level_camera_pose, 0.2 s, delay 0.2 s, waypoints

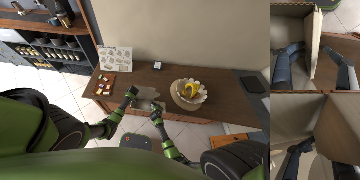R 194 899 369, -18 65 74, -98 -19 -8, 0, tips 0 -6 145, 12 8 146, -12 8 146. L -29 896 390, 24 97 -4, -96 24 16, 49, tips 0 32 145, 12 -35 146, -12 -35 146. Base. Camera 924, 0 86 51, 100 0 0
R548725342482565574402481492000t500500500i500500500m500500500 L493724347524597496404524516049t500500500i500500500m500500500 B500500500

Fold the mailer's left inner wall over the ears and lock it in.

Rt500524486i500474484m500474483 L493717347524597496404524516045t500498500i500504500m500501500
